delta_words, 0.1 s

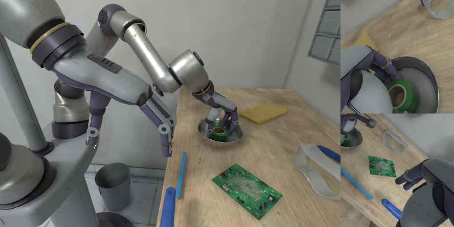R -70 184 255, 0 100 0, 100 0 2, 106, tips 16 -12 136, 28 115 137, 6 116 138, -18 116 134. L 161 338 504, 0 100 0, -94 0 -34, 53, tips 16 -17 137, 26 -85 138, 5 -87 138, -14 -79 134. Camera 372, 0 47 88, 100 0 0

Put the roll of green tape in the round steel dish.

R right 0 L down 2 tipaway 0 close 15t500490499i499506499m500504500r500500500
